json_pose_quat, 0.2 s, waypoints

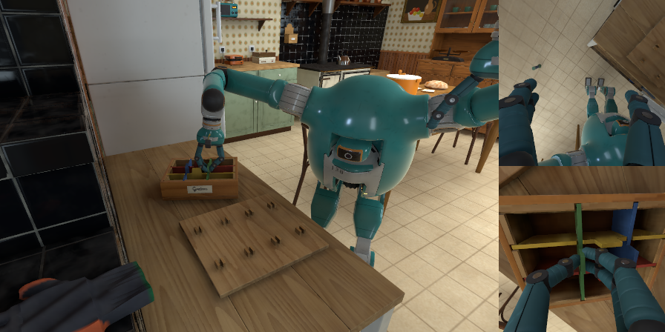R 354 -451 83, 5 -12 -99, 47 -87 13, 0, tips 0 -9 144, 12 8 145, -12 8 146. L 448 222 350, 0 0 -100, 0 -100 0, 126, tips 0 75 145, 12 -74 147, -12 -74 147. Camera 1078 41 512, -81 -38 -44, -42 91 0
{"right": {"position": [0.354, -0.451, 0.083], "rotation": [0.063, 0.968, 0.245, 0.010], "gripper": 0.000, "thumb": [0.000, -0.009, 0.144], "index": [0.012, 0.008, 0.145], "middle": [-0.012, 0.008, 0.146]}, "left": {"position": [0.448, 0.222, 0.350], "rotation": [0.000, 1.000, 0.001, 0.000], "gripper": 0.126, "thumb": [0.000, 0.075, 0.145], "index": [0.012, -0.074, 0.147], "middle": [-0.012, -0.074, 0.147]}}

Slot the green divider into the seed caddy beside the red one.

{"right": {"position": [0.354, -0.451, 0.088], "rotation": [0.068, 0.967, 0.245, 0.006], "gripper": 0.003, "thumb": [0.000, -0.011, 0.144], "index": [0.012, 0.011, 0.146], "middle": [-0.012, 0.010, 0.146]}, "left": {"position": [0.448, 0.221, 0.350], "rotation": [0.000, 1.000, -0.001, 0.000]}}
